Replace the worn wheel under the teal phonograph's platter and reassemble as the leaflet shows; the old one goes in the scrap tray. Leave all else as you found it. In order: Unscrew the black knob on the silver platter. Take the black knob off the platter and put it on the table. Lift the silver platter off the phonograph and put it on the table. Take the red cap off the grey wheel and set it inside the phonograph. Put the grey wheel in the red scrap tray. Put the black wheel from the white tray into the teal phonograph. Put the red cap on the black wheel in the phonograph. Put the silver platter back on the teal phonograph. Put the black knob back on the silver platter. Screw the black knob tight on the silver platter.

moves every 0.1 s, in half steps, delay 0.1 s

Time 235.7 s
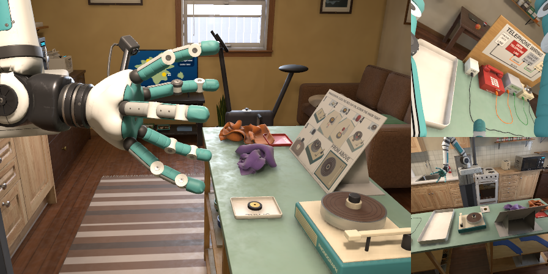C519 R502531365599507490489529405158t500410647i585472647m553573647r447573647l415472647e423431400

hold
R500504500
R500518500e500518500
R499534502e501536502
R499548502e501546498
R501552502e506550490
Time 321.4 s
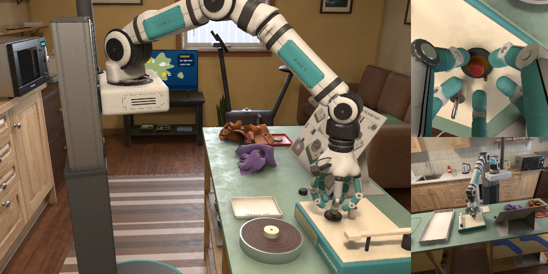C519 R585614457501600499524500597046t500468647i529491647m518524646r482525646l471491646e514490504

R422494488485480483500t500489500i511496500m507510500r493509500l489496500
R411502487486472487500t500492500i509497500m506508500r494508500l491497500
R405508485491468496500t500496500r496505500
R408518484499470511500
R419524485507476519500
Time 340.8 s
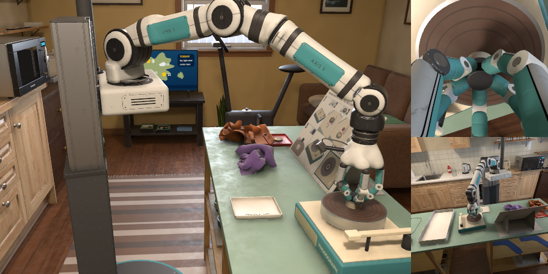C519 R600610458500600500600500510020t500482646i517494645m511515645r490514645l483494645e520502506

R502504506500606500500m485471477
R502504506500606500500
R502504506500608500500r516472477
R502504506500608500500
R502504506500608500500
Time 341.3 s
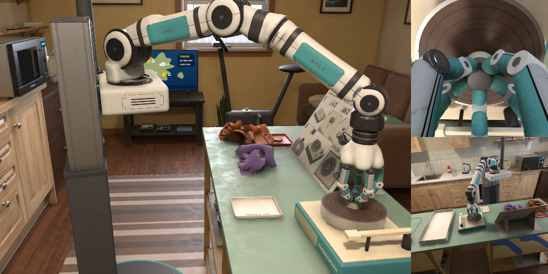C519 R600610458500600500562500421020t500482646i517494645m511515645r490514645l483494645e520502506

R502504506500608500500
R504504505500608500500
R504504505498606501500
R504504505498606501500i469510476m486471477l526512481
R504504505499608498500
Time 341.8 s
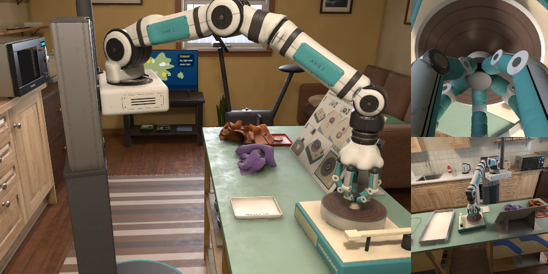C519 R600610459500600500467500405020t500482646i517494645m511515645r490514645l483494645e520502506

R504504505499608498500
R504504505500606500500
R504504505500606500500
R503504503498608501500
R503504503498604501500
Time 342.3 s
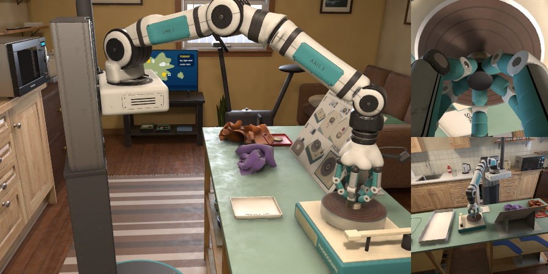C519 R600610459500600500403500476020t500482646i517494645m511515645r490514645l483495645e520502506

R503504503500568500500
hold
R503504503500504500500
hold
R499502504t501523485r515472478l526510482
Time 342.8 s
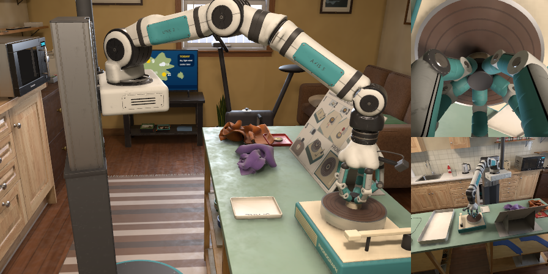C519 R600610459500600500403500526020t500482646i517494645m511515645r490514645l483495645e520502506

hold
hold
hold
R501504504t501521487i471510479m485475481r515475481l524510484
R503504503500498500500t500510495i486505492m494487493r506487493l511505494
R503504503500496500500t500499500i499500500m500499500r500499500l501500500
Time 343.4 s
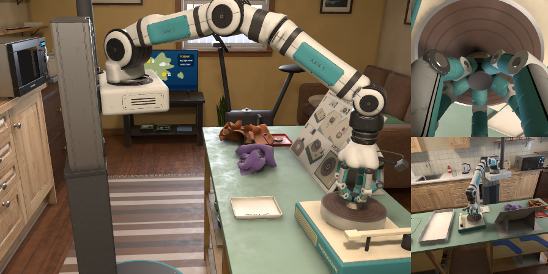C519 R600610459500600500403500526020t500482646i518494645m510515645r490514646l483494645e520502506

R503504503500494500500i500499500m501500500r500500499l499500500
R501506504498488501500t500499500i500499500
R501506504498476501500i500499499m500499499r500500499l500500499
R501504504500444500500t500498499i501499499m501500499r499501499l499500499
R501504504500414500500t500494500i505498499m504503499r496505500l494498500
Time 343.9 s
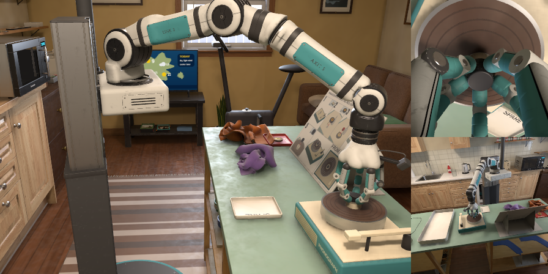C519 R600610459500600500401500510025t500480646i520494646m512518646r489516646l481494645e520502506

R501502502500400500500t500493500i506497500m505504500r495506500l492498501
R499502504500396500500t500495501i506498501m504505501r495506501
R499502504500396500500i503499501m502502501r498503501
R499502504500398500500m500501501l499500501
R501500502500398500500
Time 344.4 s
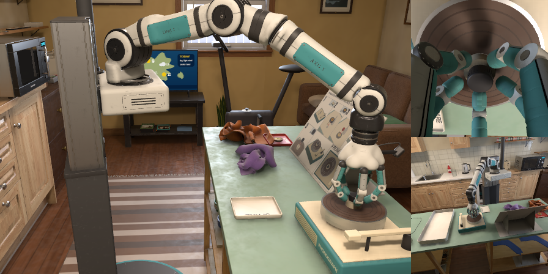C519 R600610459500600500433500426039t500473646i526491646m517522646r483522646l474492646e520502506

R501500502500398500500
R499502504500398500500
R499502504500396500500
R501502504500396500500
R501502502500398500500
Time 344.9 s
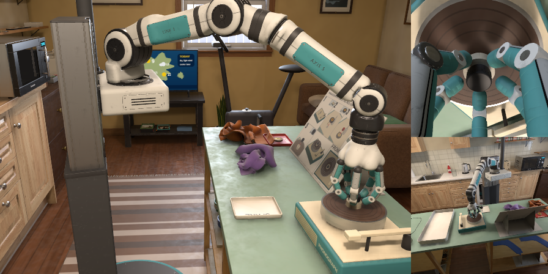C519 R600610459501600500523500403039t500473646i526491646m516522647r484522647l474492647e520502506

R499502502500398500500
R499502504500398500500
R499502504498398501500
R501502504498396501500
R501500504500396500500
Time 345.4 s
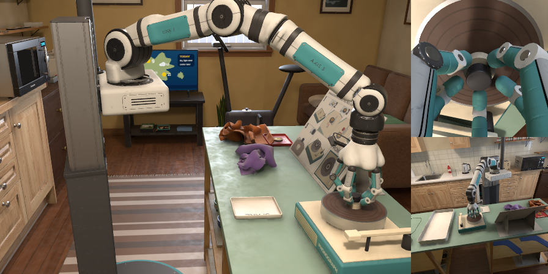C519 R600610459500600500593500463039t500473646i526491646m516522647r484522647l474492647e520502506

R499502504500398500500
R499502504500398500500
R501502504500398500500
R501502504500398500500
R499502504498396501500
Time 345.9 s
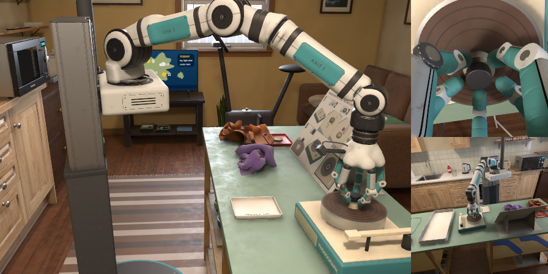C519 R600610459500600501584500555039t500473646i526491646m516522647r484522647l474492647e520502506

R499500504498396501500
R501500504500398500500
R501502502500398500500
R499502502500398500500
R499502504500398500500
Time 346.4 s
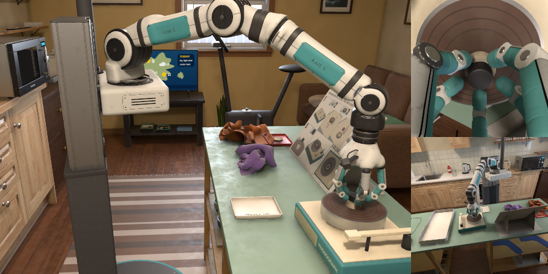C519 R600610459500600500502500600039t500473646i526491646m516522647r484522647l474492647e520502506

R499502504500396500500
R501502504500396500500
R501502504500418500500
R499502504500450500500
R499502502500478500500
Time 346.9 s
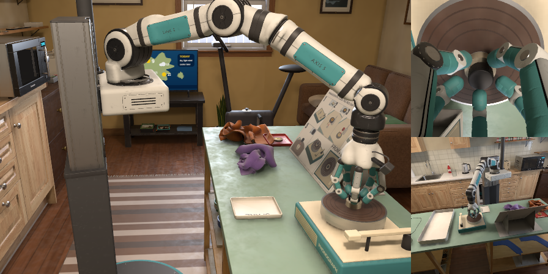C519 R600610459500600500426499567039t500473646i526491646m516522647r484522647l474492647e520502506

hold
R499502504498498501500
R499502504
Ri501500500l501500500
R501502504500502500500t500504500i497501500m498497500r502497500l504501500
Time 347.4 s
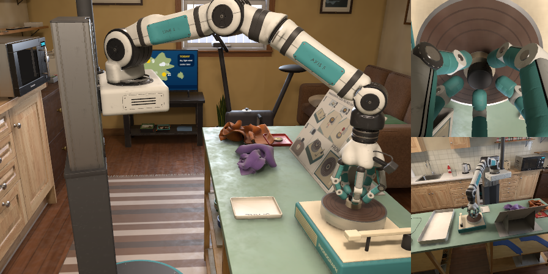C519 R600609459499600500422500562039t500473646i526491646m516522647r484522647l474492647e520502506

R501502504500504500500t500507500i494502500m496494500r504494500l505502500
R499502504500504500500t500505500i491503500m497496500r506492500l506502500
Rt500505500i496502500m497495500r503496500l506502500
R499502502500508500500t500505500i495502500m497495500r503496500l506502500
R501502502500518500500t500505498i493502496m495493496r505493496l508502496
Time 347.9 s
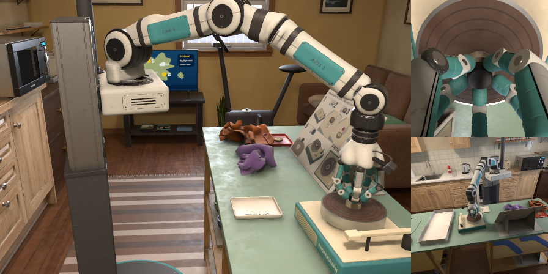C519 R600609459500600500424500564026t500479647i520493647m513517647r488516647l480494647e520502506

R501502504500544500500t500512493i482506489m489485489r512484488l518506488
R499502504500576500500t500517489i476508483m484479483r516478482l525507482
R501500504498598501500t500514491i479507487m486483486r513481486l522506486
R501498504498604501500t500517489i475508483m483480483r515479483l525508483
R499498504500604500500t500521486i470510478m480475477r518474477l530510477
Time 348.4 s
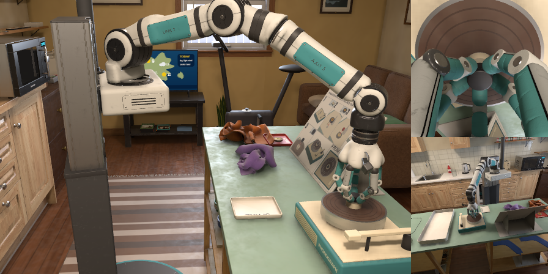C519 R600610459499600500475500597021t500482645i518494645m512515646r490515646l483494646e520502506

R499498504500604500500t500523485i469510476m479475476r519473475l531510475
R499498504500604500500t500523484i468510475m479474475r520472474l532511474
R499498504500606500500i468510475
R501498504500606500500t500523484m478474474l532512474
R501498504501604502500i467510473m478473473r521471472l533512473
